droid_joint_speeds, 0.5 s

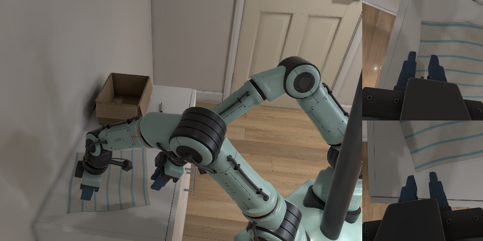R joints -59 45 -3 95 -37 27 25, 279 281 93, 29 37 -88, 83 -56 3, 24. L joints 21 13 -5 98 -30 39 46, 366 466 97, 21 24 -95, 82 -58 4, 24. Torso joints 281. Camera -256 629 877, 59 -48 -64, -61 -79 3

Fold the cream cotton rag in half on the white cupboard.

[0.00, 0.04, 0.01, -0.03, -0.01, -0.03, -0.02, 0.74, -0.01, 0.02, -0.02, 0.00, -0.03, -0.04, 0.07, 0.75, 0.000]
